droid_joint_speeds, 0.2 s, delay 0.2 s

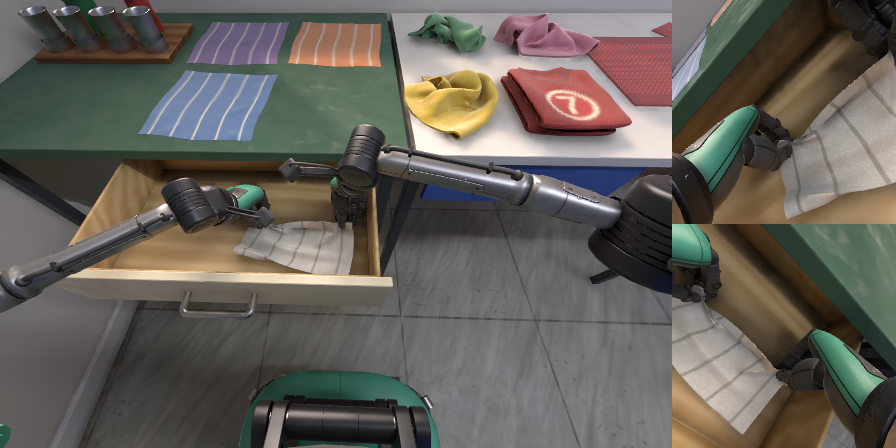R joints 81 26 -84 99 52 -78 67, 494 8 679, -34 0 -94, 93 14 -34, 0, tips 14 43 124, 19 51 126, 4 46 125, -13 47 122, -28 49 110. L joints 42 59 -53 118 30 -59 48, 504 192 649, -3 0 -100, -98 17 3, 0, tips 16 -43 122, 22 -56 125, 4 -57 125, -13 -52 121, -28 -54 110. Torso joints 134. Base. Camera 198 3 1152, 52 3 -85, 4 -100 -1

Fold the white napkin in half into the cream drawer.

[0.00, 0.00, 0.00, 0.00, 0.00, 0.00, 0.00, 1.00, 0.000, 0.000, 0.000, 0.000, 0.000, 0.000, 0.000, 0.000, 0.000, 0.000, 0.000, 0.000, 0.000, 0.000, 0.000, 0.11, 0.00, 0.03, -0.02, 0.27, -0.14, -0.12, 1.00, 0.000, 0.000, 0.000, 0.000, 0.000, 0.000, 0.000, 0.000, 0.000, 0.000, 0.000, 0.000, 0.000, 0.000, 0.000, 0.000, 0.000, 0.000, 0.00]
